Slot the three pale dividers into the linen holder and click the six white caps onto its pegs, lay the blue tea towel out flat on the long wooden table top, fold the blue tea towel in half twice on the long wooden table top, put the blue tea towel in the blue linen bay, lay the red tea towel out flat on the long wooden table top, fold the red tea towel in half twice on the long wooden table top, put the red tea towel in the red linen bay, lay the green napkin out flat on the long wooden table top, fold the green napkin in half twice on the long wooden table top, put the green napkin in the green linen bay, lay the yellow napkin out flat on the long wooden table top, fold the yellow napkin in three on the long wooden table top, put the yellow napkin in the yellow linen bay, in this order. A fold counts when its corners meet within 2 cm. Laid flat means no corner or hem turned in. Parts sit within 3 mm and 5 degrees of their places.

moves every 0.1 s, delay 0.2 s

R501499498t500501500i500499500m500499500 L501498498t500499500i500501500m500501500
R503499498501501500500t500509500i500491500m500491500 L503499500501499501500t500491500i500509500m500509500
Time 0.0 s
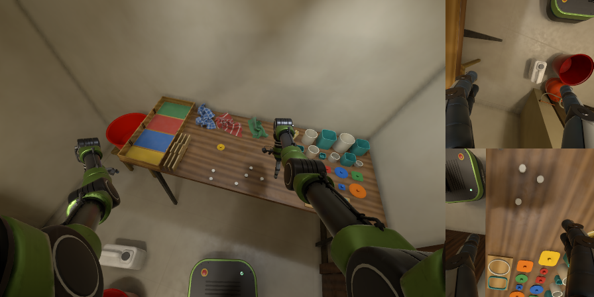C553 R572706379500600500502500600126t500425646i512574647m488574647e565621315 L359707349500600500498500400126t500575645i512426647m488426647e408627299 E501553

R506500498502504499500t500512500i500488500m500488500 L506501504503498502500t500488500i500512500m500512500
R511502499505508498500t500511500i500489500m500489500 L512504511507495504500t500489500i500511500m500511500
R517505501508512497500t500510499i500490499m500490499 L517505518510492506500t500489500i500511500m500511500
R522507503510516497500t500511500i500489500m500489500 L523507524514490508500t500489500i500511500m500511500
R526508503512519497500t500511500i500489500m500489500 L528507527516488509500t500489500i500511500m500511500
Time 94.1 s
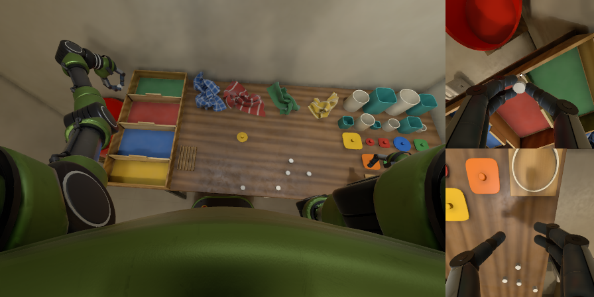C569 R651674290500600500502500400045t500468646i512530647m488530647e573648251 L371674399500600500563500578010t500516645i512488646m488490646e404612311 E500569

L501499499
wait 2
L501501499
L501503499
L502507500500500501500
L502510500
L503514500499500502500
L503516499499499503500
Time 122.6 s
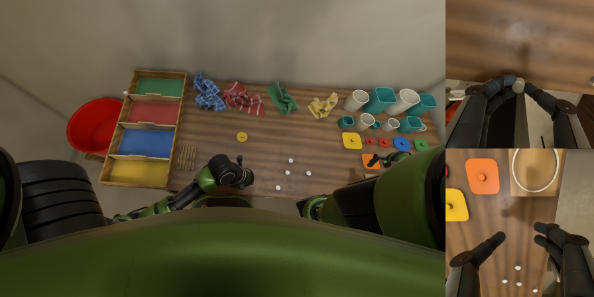C569 R651674291500600500502500400045t500468646i512530647m488530647e573648252 L514688284500600500600500498010t500514644i512486647m488488647e427649236 E500569

L437484539500483500500
L435485539500483501500
L436486540501483501500
L436486540501482501500
L436486541501482501500
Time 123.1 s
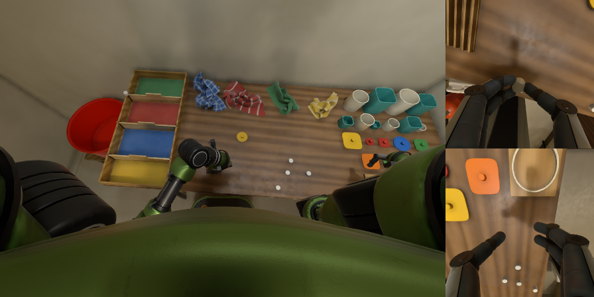C569 R651674291500600500502500400045t500468646i512530647m488530647e573648252 L492681298501600499598499519010t500514644i512486646m488488647e429647225 E500569

L435485542500482501500
L434487541500482501500
L433489541500483501500
L432492538500483501500
L431495535501483501500
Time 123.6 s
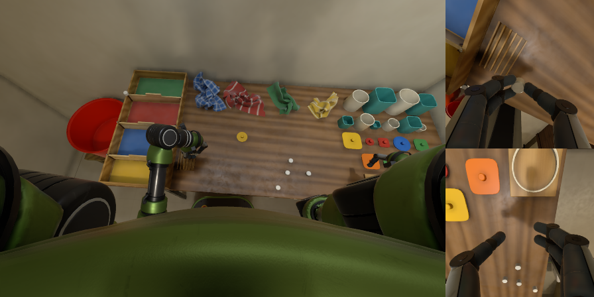C569 R651674291500600500502500400045t500468646i512530647m488530647e573648252 L467676314501600500591499542010t500514644i512486646m488488647e440648225 E500569

L430497532501482501500
L429499530501482501500
L429500530500482501500
L428500529500482501500
L428501529500482501500
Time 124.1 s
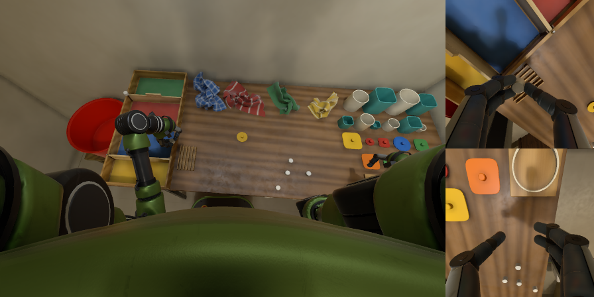C569 R651674291500600500502500400045t500468646i512530647m488530647e573648252 L441674327501600500579499561010t500514644i512486646m488488647e445650237 E500569

L427501527500482501500t500479490i500521490
L427501528500482501500
L426501529500482501500
L427501529500482501500
L428501529500482501500
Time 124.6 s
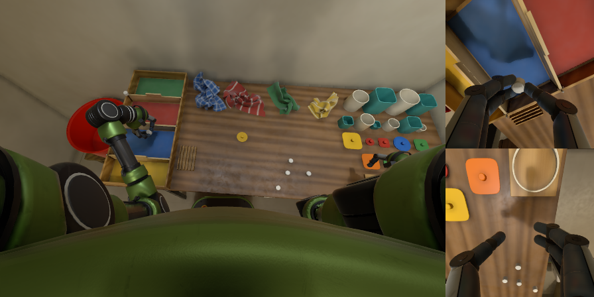C569 R651674291500600500502500400045t500468646i512530647m488530647e573648252 L414674338501600500562499578010t500514644i512486646m488488646e440650252 E500569

L428500529500483501500
L428500529501483501500
L430499528501483501500
L435498525501484501500
L447498520500487501500
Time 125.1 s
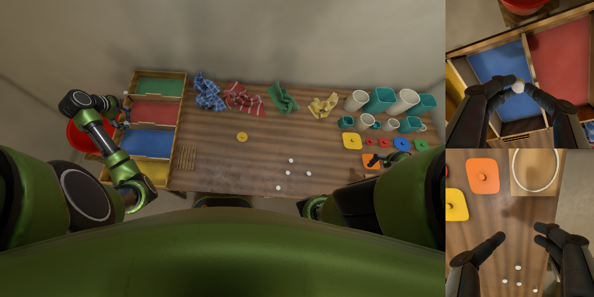C569 R651674291500600500502500400045t500468646i512530647m488530647e573648251 L386675350501600500543500591010t500514644i512486646m488488646e428647267 E500569

L460499515500490501500
L476500509
hold
hold
L499499500501499501500
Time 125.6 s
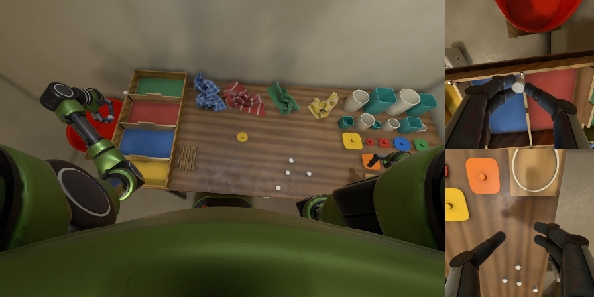C569 R651674291500600500502500400045t500468646i512530647m488530647e574648251 L369675357501600500528500596010t500514644i512486646m488488646e418642276 E500569

hold
hold
L500499499
Li500522489
L500502500499500500500
L501505500
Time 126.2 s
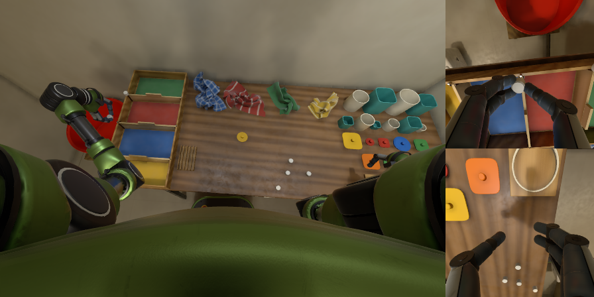C569 R651674291500600500502500400045t500468646i512530647m488530647e573648251 L369675357500600500527500596010t500514644i512486646m488488646e418642276 E500569

L502510501497500501500
L503513502496500503500
L503517502495500504500
L503518502495500504500
L502517501496500503500
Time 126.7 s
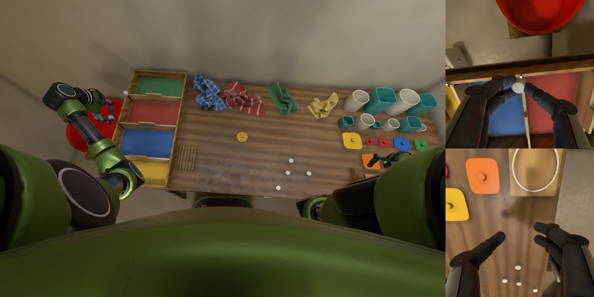C569 R651674291500600500502500400045t500468646i512530647m488530647e573648251 L369677357499600498527502596010t500514644i512486646m488488646e418642277 E500569

L502515501497500502500
L501512501
L501509500
L500507500
L500506500
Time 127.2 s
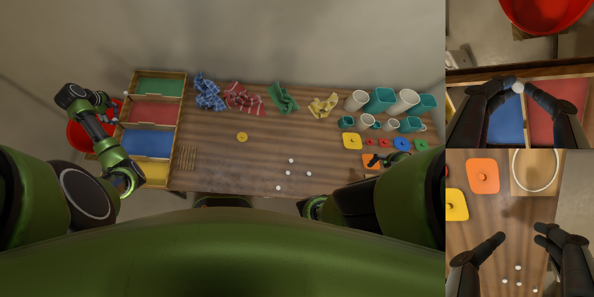C569 R651674291500600500502500400045t500468646i512530647m488530647e573648251 L370684358495600492527509596009t500514644i512486646m488488646e419642278 E500569

L500506500t500480491
L500505499
L499505499
L499506499
hold
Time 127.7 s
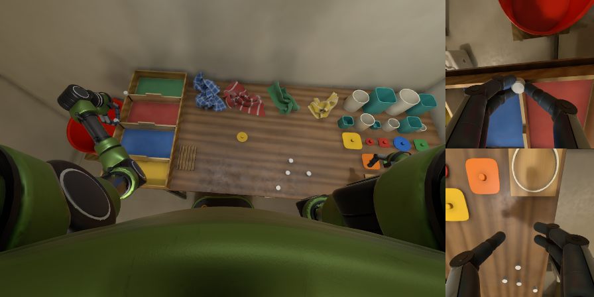C569 R651674291500600500502500400045t500468646i512530647m488530647e573648252 L370686359495600492527509596009t500514644i512486646m488488646e419642278 E500569

hold
hold
Lt500489496i500511495m500510496
Lt500499500i500501500m500500501
Lt500501500i500499500m500499500
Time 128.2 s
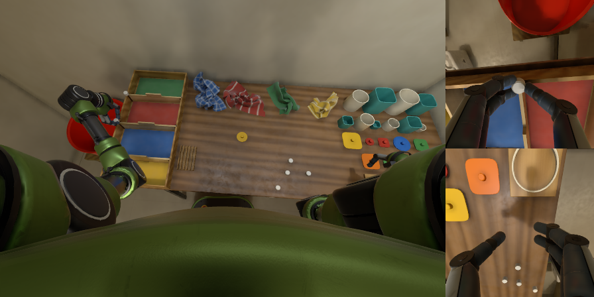C569 R651674291500600500502500400045t500468646i512530647m488530647e573648252 L369686359494600492527509596009t500514644i512487646m488489646e419642278 E500569

Lt500503500i500498500m500498500
Lt500505500i500498500m500498499
Lt500508501i500495500m500493500
Lt500510501i500494500m500491499
Lt500511502m500491500
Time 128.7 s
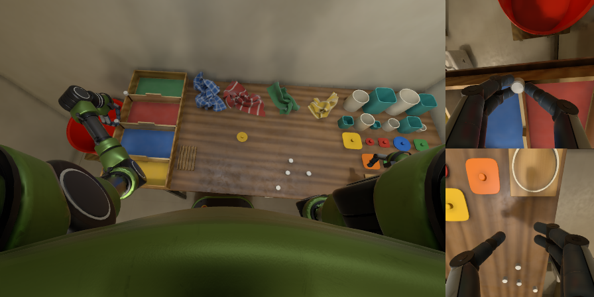C569 R651674291500600500502500400045t500468646i512530647m488530647e573648252 L370687359495600492527509596014t500516644i512483646m488485647e419642278 E500569

Lt500511502i500498500m500497500
hold
Lt500509502
Lt500508502m500501500
hold
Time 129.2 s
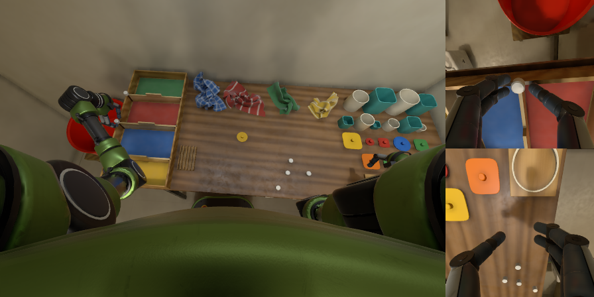C569 R651674291500600500502500400045t500468646i512530647m488530647e573648252 L369687359495600493527509596029t500524644i512478646m488477646e419642278 E500569

Lt500507502
hold
Lt500506502
hold
L500501500499500500500t500505502
L500499500
L500496500t500505502
L501491499
L501489498t500503501
L500488498t500497499
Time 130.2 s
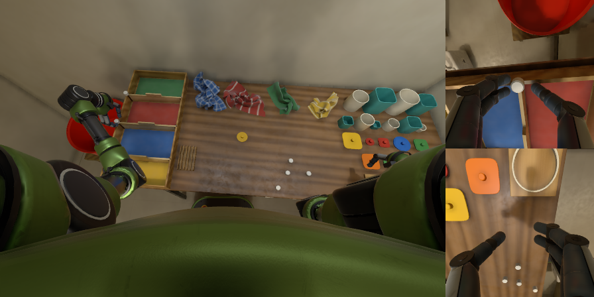C569 R651674291500600500502500400045t500468646i512530647m488530647e573648252 L369686359495600492527509596033t500528647i512478646m488478646e419642278 E500569

L500490498t500494498
hold
hold
hold
Lt500499500
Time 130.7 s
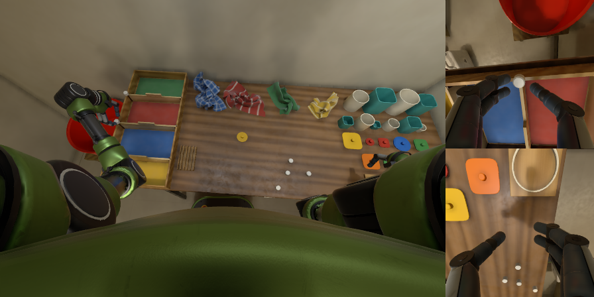C569 R651674291500600500502500400045t500468646i512530647m488530647e573648251 L370683358494600492527509596030t500524645i512478646m488478646e419641278 E500569

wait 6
Lt500495500i500504500m500505500
hold
Li500504500
Lt500495500i500505500m500505500
Lm500505500
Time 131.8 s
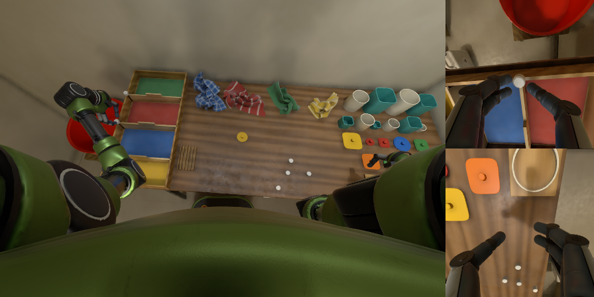C569 R651674291500600500502500400045t500468646i512530647m488530647e573648251 L370683358495600492527509596021t500519645i512481646m488482646e419641278 E500569

Lt500496500i500504500
Lt500495500i500505500m500505500
Lm500505500
Lt500495500i500505500m500505500
Lt500495500i500505500m500505500
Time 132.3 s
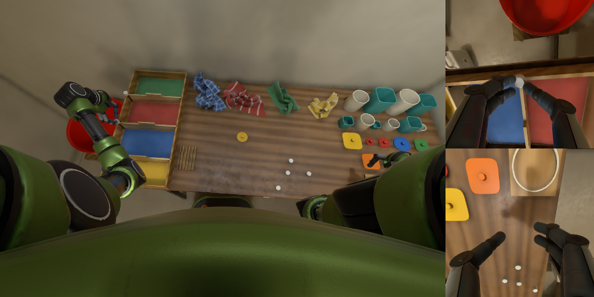C569 R651674291500600500502500400045t500468646i512530647m488530647e573648251 L370683358495600492527509596009t500513645i512487646m488488647e419641278 E500569

Lt500495500i500505500m500505500
Lt500496500i500505500m500505500
Lt500499500i500502500m500501500
Lt500494497i500505498m500505498
Lt500486493i500511495m500511495
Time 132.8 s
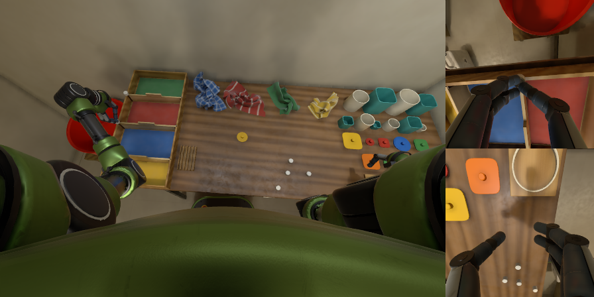C569 R651674291500600500502500400045t500468646i512530647m488530647e573648251 L370683358495600492527509596000t500506645i512493647m488495647e419641278 E500569

Lt500478487i500517491m500517491
Lt500479487i500517491m500518490
Lm500517491
Li500515492
L501500499
L501501499t500483489
L501502499
L500504499
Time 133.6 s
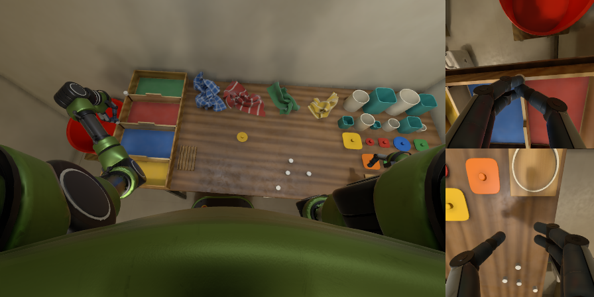C569 R651674291500600500502500400045t500468646i512530647m488530647e573648251 L370683358495600492527509596000t500500642i512497645m488498645e419641278 E500569

L500505499
L500506499
L500507499
L500509499
L500510499m500515492
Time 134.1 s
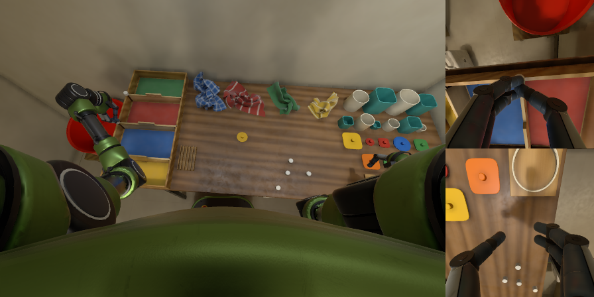C569 R651674291500600500502500400045t500468646i512530647m488530647e573648251 L370684358495600492527509596000t500500642i512498645m488499645e419642278 E500569

L499510499
hold
hold
hold
L499508499
